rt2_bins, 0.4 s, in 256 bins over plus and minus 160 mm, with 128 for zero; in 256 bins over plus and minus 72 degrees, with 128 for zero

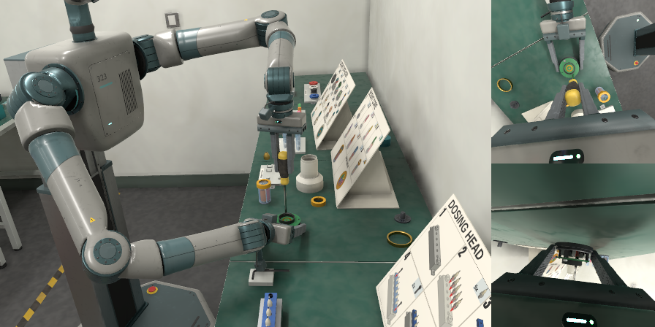R 601 47 18, 8 90 -44, -100 9 -1, 91. L 590 82 191, 0 0 -100, -100 4 0, 29. Base. Camera 963 -1026 780, -37 82 -44, 93 37 -9

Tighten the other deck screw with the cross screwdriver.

0 128 128 128 128 128 128 93 128 128 128 128 128 121 255 128 128 128
